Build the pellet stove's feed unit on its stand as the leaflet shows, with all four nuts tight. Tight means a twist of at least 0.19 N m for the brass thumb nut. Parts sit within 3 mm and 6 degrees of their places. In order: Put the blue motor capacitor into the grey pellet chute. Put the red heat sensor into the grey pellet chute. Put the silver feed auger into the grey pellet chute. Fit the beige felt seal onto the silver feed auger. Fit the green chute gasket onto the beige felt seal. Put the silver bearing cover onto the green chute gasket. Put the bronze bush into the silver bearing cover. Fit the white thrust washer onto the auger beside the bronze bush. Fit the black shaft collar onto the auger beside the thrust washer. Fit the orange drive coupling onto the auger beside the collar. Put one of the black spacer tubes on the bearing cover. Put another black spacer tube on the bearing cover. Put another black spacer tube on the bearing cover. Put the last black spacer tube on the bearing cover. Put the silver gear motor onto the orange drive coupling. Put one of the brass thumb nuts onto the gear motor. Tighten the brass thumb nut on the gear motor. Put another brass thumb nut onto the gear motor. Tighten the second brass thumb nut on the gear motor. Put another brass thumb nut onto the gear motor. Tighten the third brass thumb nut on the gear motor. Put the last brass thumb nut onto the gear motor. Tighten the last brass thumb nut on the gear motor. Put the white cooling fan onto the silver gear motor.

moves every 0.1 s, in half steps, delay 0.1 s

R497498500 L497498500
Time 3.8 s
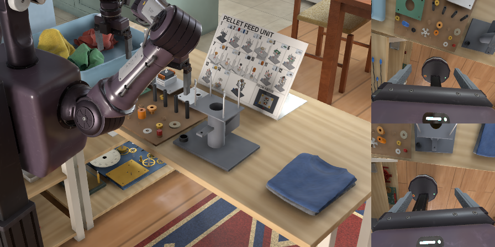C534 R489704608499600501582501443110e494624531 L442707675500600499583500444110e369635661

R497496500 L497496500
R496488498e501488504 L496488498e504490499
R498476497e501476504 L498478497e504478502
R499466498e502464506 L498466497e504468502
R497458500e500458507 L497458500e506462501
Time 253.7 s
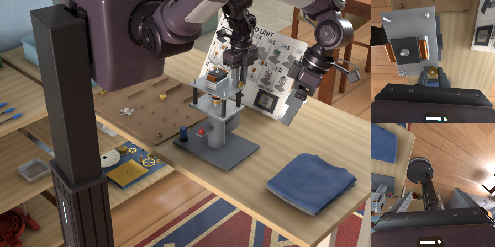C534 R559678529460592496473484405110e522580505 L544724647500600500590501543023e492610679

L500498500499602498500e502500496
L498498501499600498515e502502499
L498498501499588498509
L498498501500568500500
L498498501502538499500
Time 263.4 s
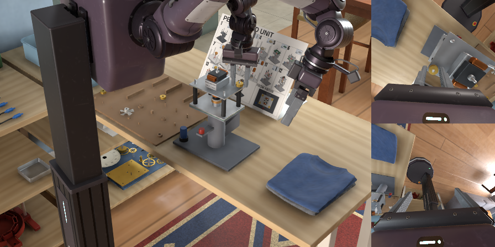C534 R559678529460592496473484405110e522580505 L545724647500600500401500512032e489627688

L496500501500398500500
L498496501500398500500e504502495
L497498502500398500500e504500495
L497498502502398499500e504498495
L496500501500398500500e504504495
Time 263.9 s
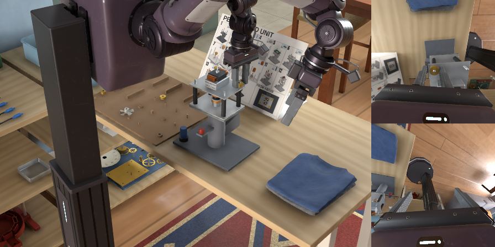C534 R559678529460592496473484405110e522580505 L545724647500600501434500424032e489627688

L497498500500398500500e504500495
L497498500500398500500e502504499
L497498500500402500500e504498495
L497500502500414500500
L496500501500436500478e500508503
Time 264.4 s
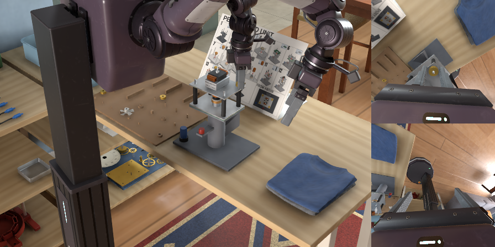C534 R559678529460592496473484405110e522580505 L545724647499600500520500402032e489627688

L496500501500490500500
L497498502500546500500
L496498501500582500500
L495498504500602500500e504472489
L495498504500610500500
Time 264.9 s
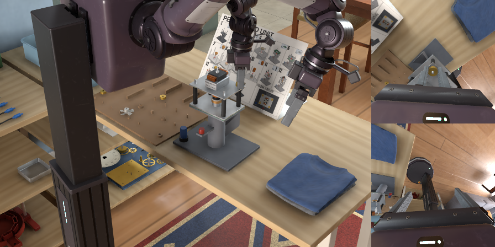C534 R559678529460592496473484405110e522580505 L545724647499600500478500402023e490624687

L496496505500610500500e505466484
L496496505500610500500
L498498507502610499500e506464478
L498496507502610499500
L498496507502610499500
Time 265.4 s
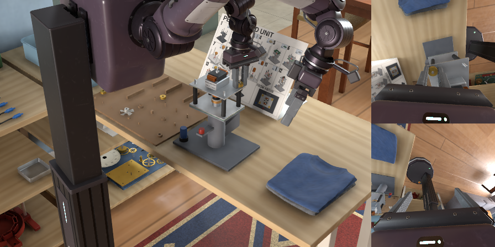C534 R558678529460592496473484405110e522580505 L544724646499600500405499468023e491615683

L499496508502610499500e505466474
L500496507500610497500e505474479
L500496507500610497500e503492490
L500496507500610497500e500498497
L502496506500610497500e500498497
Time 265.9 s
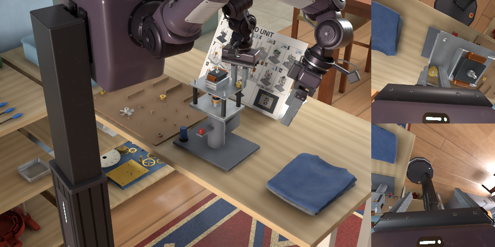C534 R559678529460592496473484405110e522580505 L544724646500600500424500565023e491610679

L502496506500610497500e502502499
L502496506500612497500e502502499
L504496505500612497500e502500496
L502496503500610497500e502502499
L502496503500612497500e502498496
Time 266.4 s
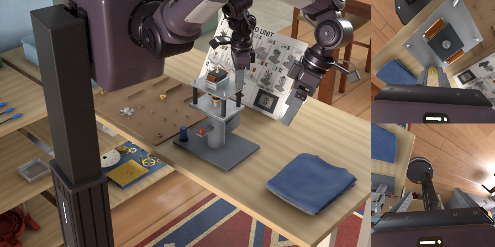C534 R559678529460592496473484405110e522580505 L544724647500600500517500599024e492610679

L498496504500612500500e502496493
L495498506500610500500e500498497
L498498507499612498500e502504499
L498498504500610500500e502502499
L498498504500594500500e503506498
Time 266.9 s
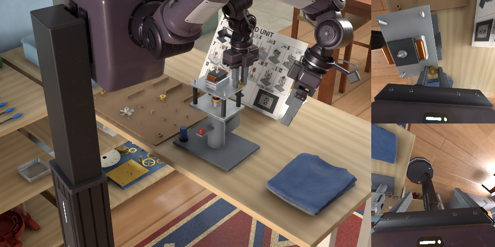C534 R558678529460592496473484405110e522580505 L544724647500600499593501537024e491610679

L500498503500576500500
L500498503502544499500
L500498500
hold
hold
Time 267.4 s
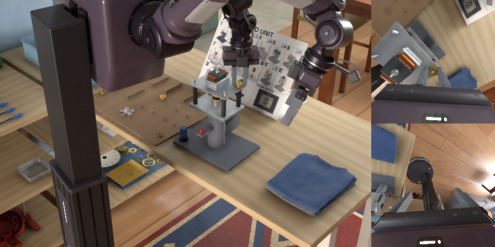C534 R559678529460592496473484405110e522580505 L544724647499600500600501503023e492609678

L500498500499520498500e501504502
L500498500499536498500e500512507
L498498501499540498500
L498498501500538500500
L497498500500524500500
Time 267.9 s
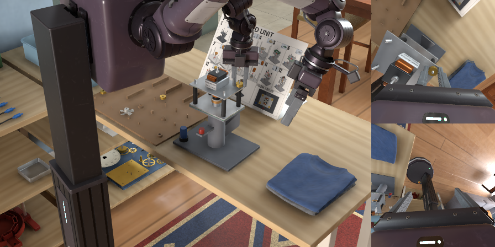C534 R559678529460592496473484405110e522581505 L544724647500600499597500476023e491609679

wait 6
L496498498
hold
hold
L496498498500518500500
L496498498500534500500
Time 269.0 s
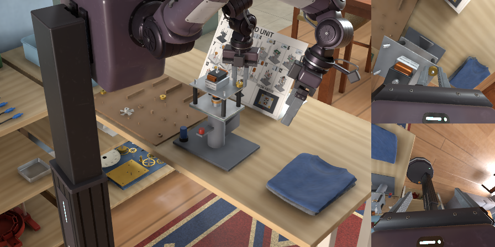C534 R559678529460592496473484405110e522580505 L544724647500600499596500471023e492608678

L497498500500542500500
L498498501500538500500
L498498501499524498500
hold
hold
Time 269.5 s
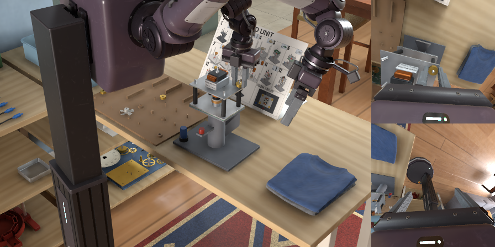C534 R559678529460592496473484405110e522580505 L544724647499600499584500445023e492606676

hold
L500498503500500500515
L500498503500500500510
hold
hold
hold
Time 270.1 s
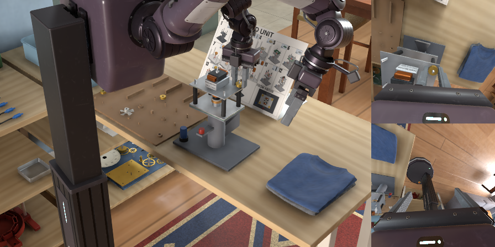C534 R559678529460592496473484405110e522580505 L544724647499600499583500445036e492606676

hold
hold
hold
L496478501502496499500
L497456500500490500500
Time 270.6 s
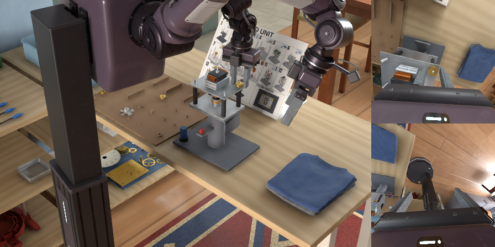C534 R559678529460592496473484405110e522581505 L544722647500600500584500446033e491605676

L496448501500474500500
L494448505500458500505
L493442510500442500500
L490434517500432500500
L483434525500428500500
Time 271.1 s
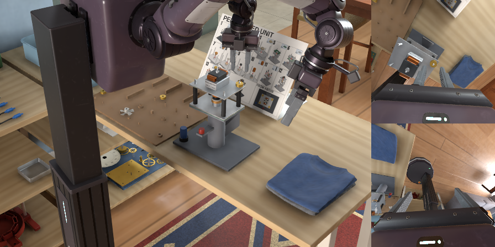C534 R559678529460592496473484405110e522580505 L543707649500600499599500487038e485599681

L481438534500426500500
L472450546500424500500
L466462552500424500500
L460478557498426501500
L458490561500426500500
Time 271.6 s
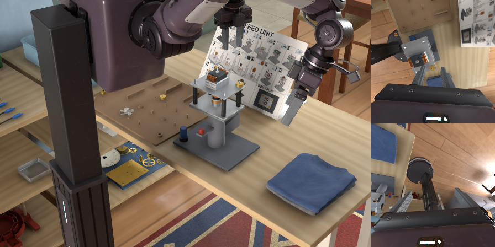C534 R559678529460592496473484405110e522580505 L536695661501600499583500555038e473597693

L456502562500426500500
L458510561500424500500
L456518558500424500500
L456524555500426500500e459522535
L456530555500426500500e461524531
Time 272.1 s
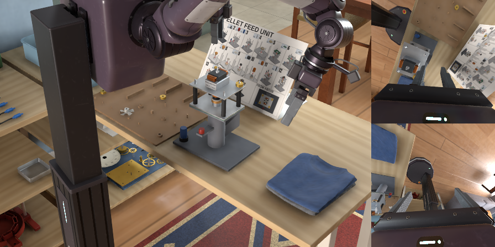C534 R559678529460592496473484405110e522580505 L525698677501600499526500596038e460603705

L456532552500426500500e460526530
L455536550500424500500
L457538549500424500500
L458540548500426500500
L459542545500426500500
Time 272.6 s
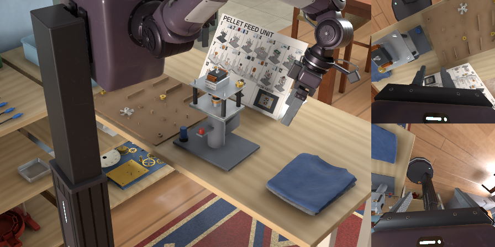C534 R559678529460592496473484405110e522580505 L514709691501600500456501590038e448612713

L458544544500426500500
L458546544500424500500e463530515
L458546541500424500500e468528511
L460548540500426500500e472528509
L461550539500426500500
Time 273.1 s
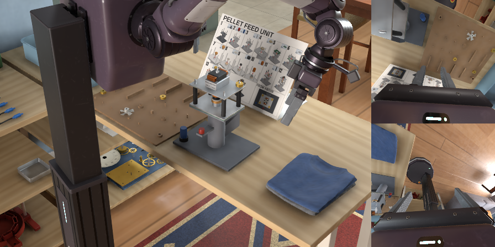C534 R558678529460592496473484405110e522580505 L504722703501600500408501539038e437620717

L461550539500424500500
L463552537500424500500
L462554536500426500500e475542503
L463554535502426499500
L464554532500426500500
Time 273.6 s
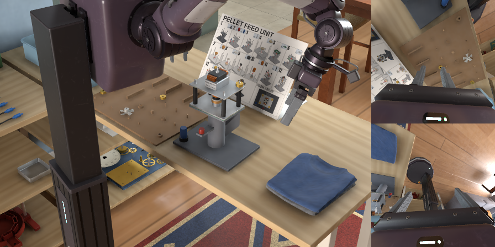C534 R558678529460592496473484405110e522581505 L494737713500600501405500468038e428631719

L465556531500426500500
L468560531500424500500
L470560530500424500500
L470558530500426500500
L471560529502426499500e503524498
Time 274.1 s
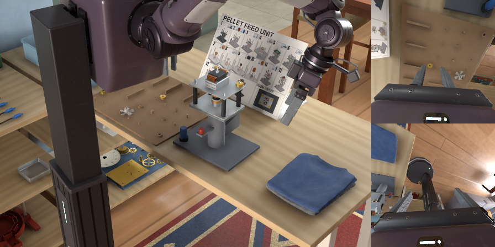C534 R559678529460592496473484405110e522581505 L485753722499600500450500414038e425639718

L475562526502426499500e510526497
L478562524500428500500e515530497
L482558523500432500500
L487548520502442499500
L491538514502454499500
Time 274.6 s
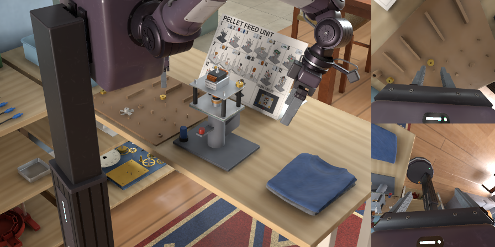C534 R558678529460592496473484405110e522580505 L480770729499600500513500401038e428647717

L495522506500474500500
hold
L499498498
hold
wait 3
L500498500
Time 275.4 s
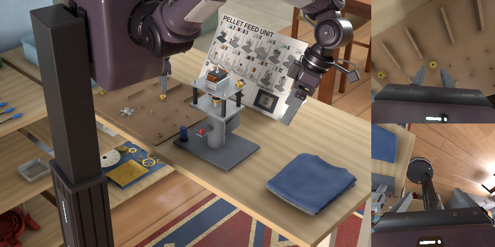C534 R558678529460592496473484405110e522580505 L479773730499600500524500403038e429649717

hold
hold
hold
L497516500
L496534498
L496540498
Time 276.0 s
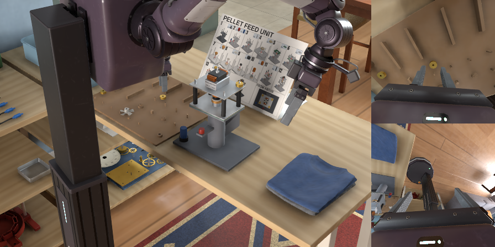C534 R558678529460592496473484405110e522580505 L479775730499600500524500403038e431651716

L497538500
L499530498
L499522498
hold
L499502498
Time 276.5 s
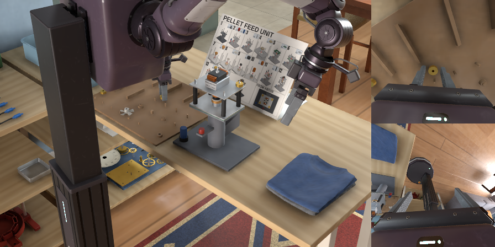C534 R559678529460592496473484405110e522580505 L479784730499600500524500403038e434655715

hold
L499498498500500500472
hold
hold
hold
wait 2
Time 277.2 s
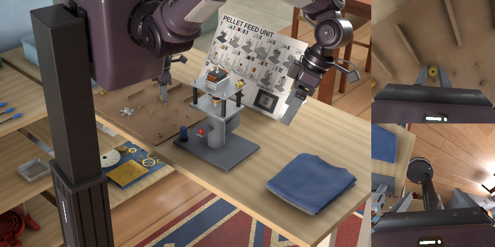C534 R558678529460592496473484405110e522580505 L479784730499600500524500403024e434655715

hold
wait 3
L499478498
L499456496502502499500e484470509
L507438480502508499500e481460511
L515430459500516500500
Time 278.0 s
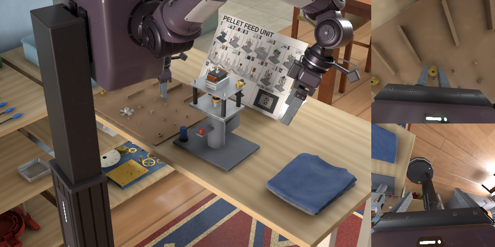C534 R559678529460592496473484405110e522580505 L479778729500600501522501403023e430650717

L522428442498520501500
L527430428498520501500
L530434423500520500500
L530438423500520500500
L529438421498520501500e522478503
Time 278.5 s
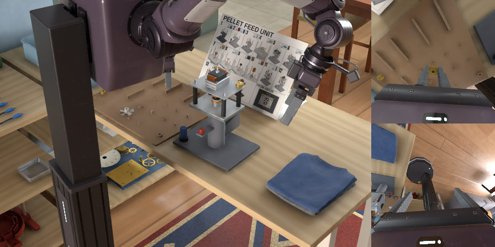C534 R558678529460592496473484405110e522580505 L487759712500600501504501400023e428643718

L531436420500520500500
L528438420500520500500
L525440419498520501500
L528440420498522501500
L528438420500522500500
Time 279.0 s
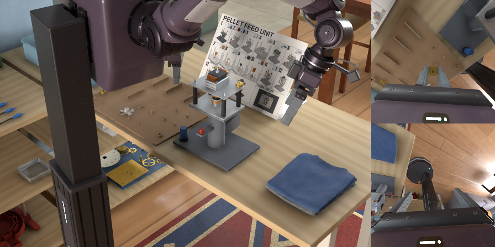C534 R559678529460592496473484405110e522580505 L495742690500600500485500401023e436639718

L526436421500520500500e561476492
L526438421500520500500e566474488
Re505498504 L525440422500520500500e574458483
L523444426498518501500e575436477
L520452436498516501500e569442469
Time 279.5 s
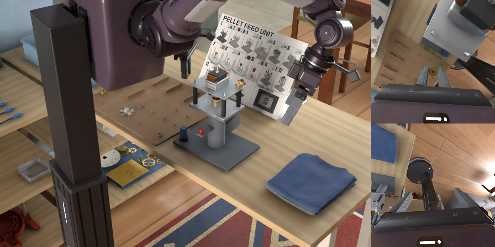C534 R559678529460592496473484405110e523580505 L503725668500600501466501406023e454628714

L519462441500514500500e561448468
L513474450500512500500e550468470
L513482460499510498500e538484477
L509496471499506498500
L506502481500504500500
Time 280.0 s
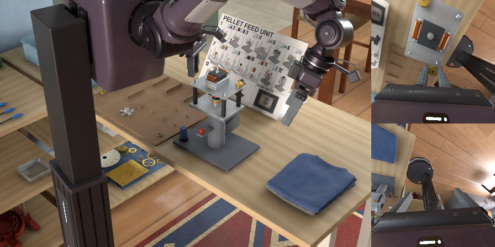C534 R559678529460592496473484405110e522580505 L508717654500600501455501411023e467620708

L503502490
hold
L497500500
L496500501
hold
hold
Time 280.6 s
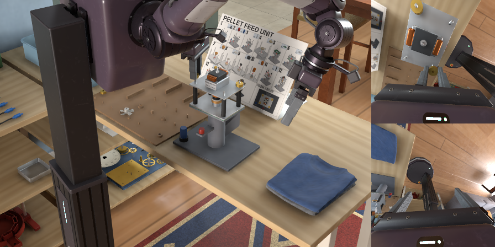C534 R559678529460592496473484405110e522580505 L509718652500600501454501411023e468620707

L497500502
hold
L497498502
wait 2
L496500501
hold
L496502501498502501500
L497504502
L498506501
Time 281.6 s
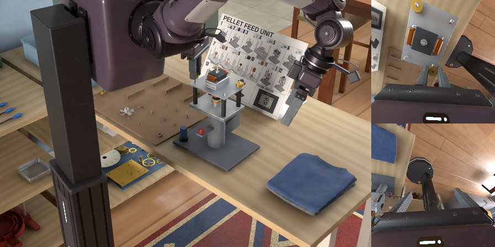C534 R559678529460592496473484405110e522580505 L509718653499600500453500412023e468621707

L497506500
L496508501
L496508501
L497510500
L497514500
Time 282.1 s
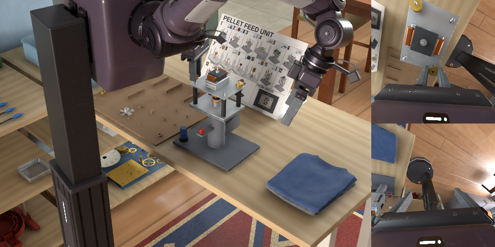C534 R558678529460592496473484405110e522580505 L509720653499600500453500412023e468622707

L498496501
L497488502
hold
hold
hold
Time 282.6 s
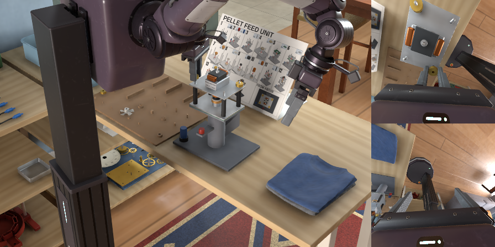C534 R559678529460592496473484405110e522580505 L509720653499600500453500412023e468622707

hold
L497494500
L497488500
hold
L496496501
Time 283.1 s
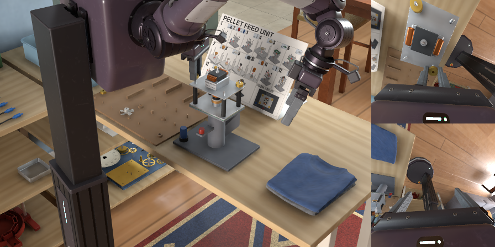C534 R559678529460592496473484405110e522580505 L509718653499600500453500412023e468621707

hold
hold
hold
L497500500502500503500e514492489
L496500501507500510500e529484479
L497500500507500512500e534482472
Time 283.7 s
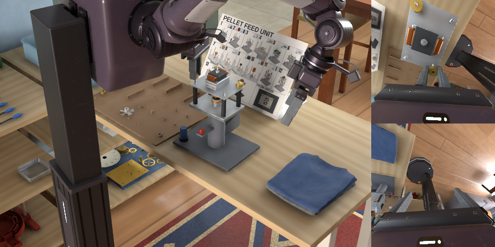C534 R559678529460592496473484405110e522580505 L509719653497600502453500412023e471619705

L497500500507500512500
L496500501507500512500e530482473
L497500502507500512500
L497498502507500512500e531482467
L496498501507500512500
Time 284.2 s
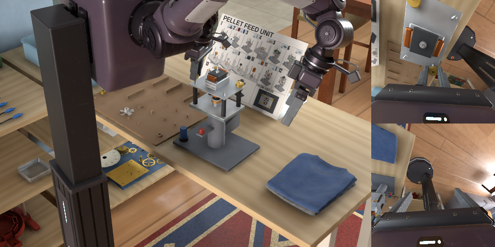C534 R559678529460592496473484405110e522580505 L509719653485598508453500412023e479615697

L498498501507500512500e529484466
L498500501507500512500
L497502500e518488474
L496506501e508488484
L497506502
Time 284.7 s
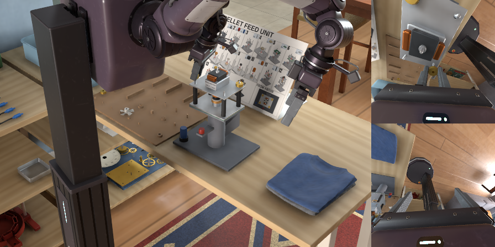C534 R559678529460592496473484405110e522580505 L509719653475596513453500412023e484611690

L496508501
L496508501
L498500501
L496498501
hold
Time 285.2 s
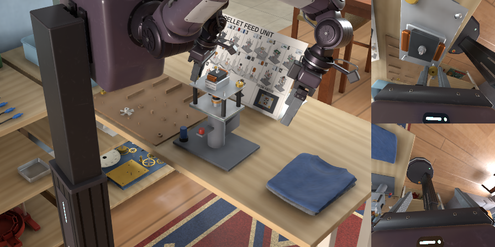C534 R559678529460592496473484405110e522580505 L509720653476596513453500412023e484611690

L496500501
hold
hold
L496498501
L496492501
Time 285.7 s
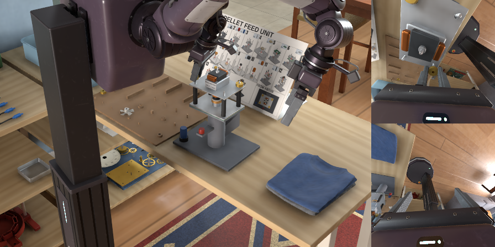C534 R559678529460592496473484405110e522580505 L509720653476596513453500412023e484611690

L496486501
L497488500
hold
hold
hold
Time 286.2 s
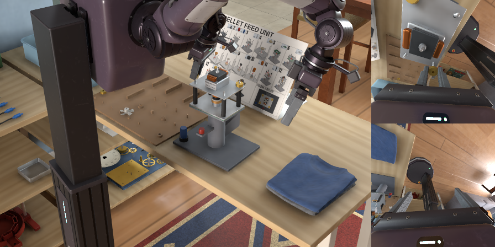C534 R559678529460592496473484405110e522580505 L508718653476596513453500412023e484610691

L497500502499500498500
L498500501498500494500
L498500501496500491500
L497500500494500489500
L497502500496500491500
L498506501
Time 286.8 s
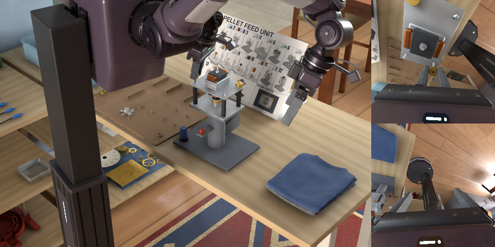C534 R559678529460592496473484405110e522580505 L509718653482598510453500412023e480610694

L497508502
L497508500
L497508500
L496508501
L495510504
